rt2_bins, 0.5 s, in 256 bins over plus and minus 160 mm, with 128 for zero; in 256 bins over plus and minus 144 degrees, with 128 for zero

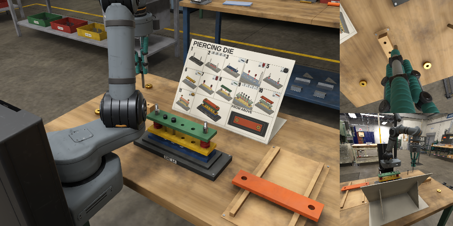R 508 135 220, 2 1 -100, -95 -32 -2, 17. Base. Camera -294 -560 686, 69 50 -53, 57 -82 -3

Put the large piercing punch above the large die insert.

0 90 41 130 128 128 129 237 128 128 128
